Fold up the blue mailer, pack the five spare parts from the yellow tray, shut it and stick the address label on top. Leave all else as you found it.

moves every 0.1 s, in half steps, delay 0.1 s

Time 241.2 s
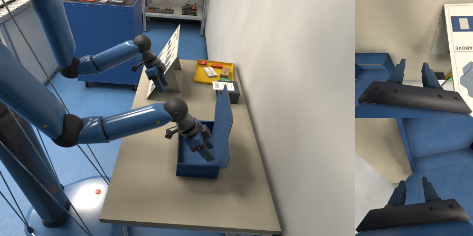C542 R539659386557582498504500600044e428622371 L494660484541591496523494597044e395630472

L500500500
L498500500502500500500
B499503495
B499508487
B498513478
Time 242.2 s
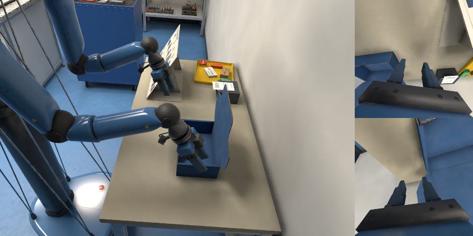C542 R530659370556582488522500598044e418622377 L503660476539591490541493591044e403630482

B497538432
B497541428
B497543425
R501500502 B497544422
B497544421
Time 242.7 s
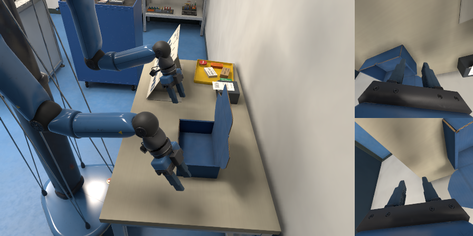C542 R511659351551582473548500588044e405622388 L514660460535591479564493576044e420630493

B497545420
B497544421
B497543423
B497541427
B498539431
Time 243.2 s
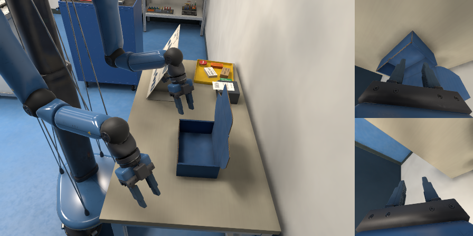C542 R485659337540582459572500570044e395622404 L520660440527591470584493554044e441630500

B498536436
B497532443
B497528450
B498523457
B498519465
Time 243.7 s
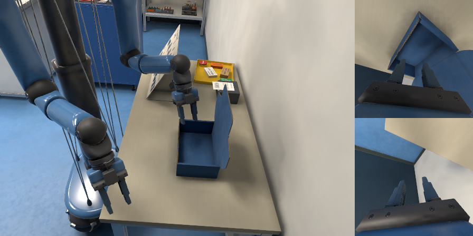C542 R465659332530582451585500553044e391622416 L521660426520591465593493535044e456630501

B498514475
B499509484
hold
hold
hold
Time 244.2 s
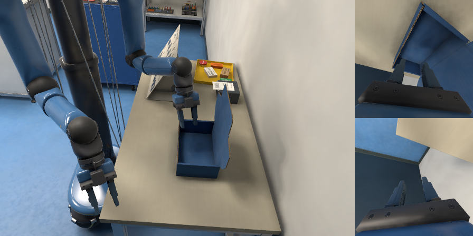C542 R460659332528582450588500548044e390622420 L521660422518591464595493530044e460630500

hold
hold
hold
L515488556510502499518
L528476611517504499500
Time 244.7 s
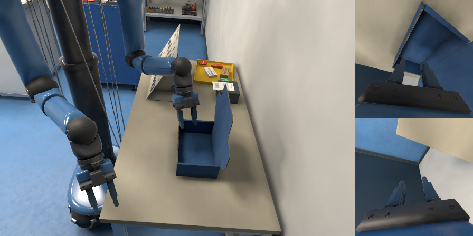C542 R460659331528582450588500548044e390622420 L522659426518592466595492529044e459630501

L529470631520504498500
L531470632521502497500
L531470632521502497500
L530472629522502495500
L533472629521502492500
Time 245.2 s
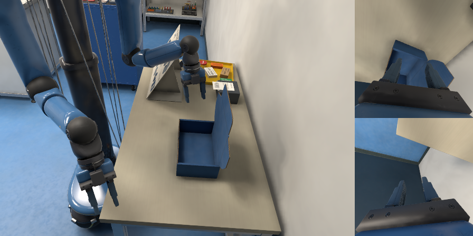C542 R460659332528582450587500548044e390622420 L531651462520596483596484524062e454630504

L535472630518502490500
L534472632518500490500
L533472633518500490500
L533472633516500489500
L534470632517500487500
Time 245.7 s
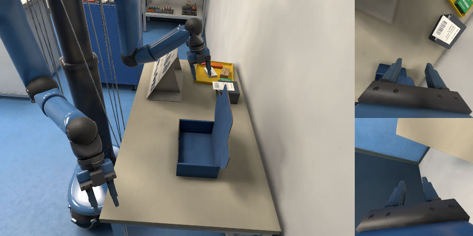C542 R460659331528582450587500548044e390622420 L540643498529596497594472520062e455630502

L532468630516502489500
L530468629515502491500
L529468631515502491500
L529466631515504491500
L528466630512506491500
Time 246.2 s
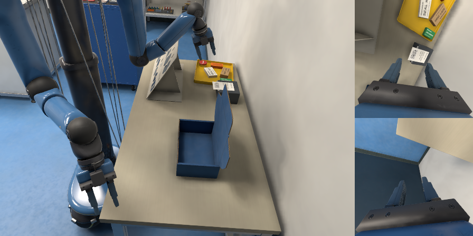C542 R460659331528582450587500548044e390622420 L548635533538592508591461513062e467629506

L526466629510506495500
L528468630508508495500
L530470629505510496500
L534478627503510499500
L540488621501514506500
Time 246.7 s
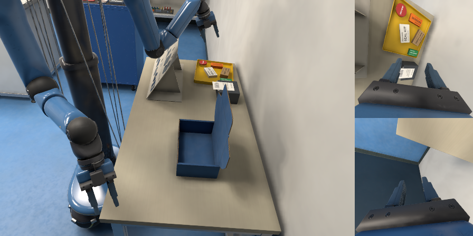C542 R460659331528582450587500548044e390622420 L556627568542590509591458503062e483624523

L552514605498518518500
L563544584498520527500
L567576544503518530500
L567598506510516530500
L561610481517516525500
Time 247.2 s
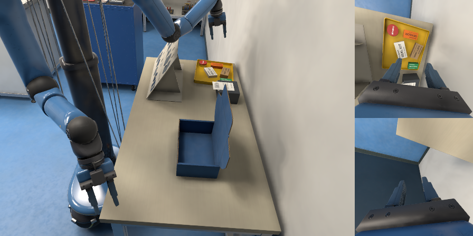C542 R460659332528582450587500548044e390622420 L572642586520598504597480487062e501611536

L554612470523516519500
L547614463525516516500
L539614463524516510500
L531608470520514505500
L519596477514510504500
